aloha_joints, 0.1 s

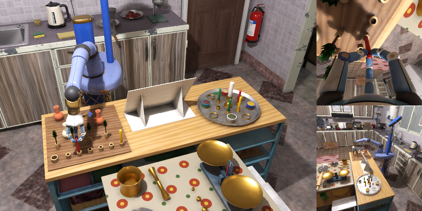R joints 12 60 -8 48 5 59 -12, 718 -197 122, 21 -11 -97, 97 -9 22, 9, tips 0 -13 146, 11 6 146, -10 6 146. Torso joints 592. Base. Camera 1935 -182 1176, -76 27 -59, 34 94 0
[0.218, 1.044, -0.141, 0.842, 0.092, 1.025, -0.214, 0.07, 0.000, -0.013, 0.146, 0.011, 0.006, 0.146, -0.010, 0.006, 0.146, 0.592, 0.000, 0.000, 0.000]

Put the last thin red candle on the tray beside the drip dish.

[0.212, 1.013, -0.144, 0.825, 0.089, 1.072, -0.207, 0.00, 0.000, -0.006, 0.143, 0.001, 0.001, 0.140, -0.001, 0.000, 0.141, 0.592, 0.000, 0.000, 0.000]
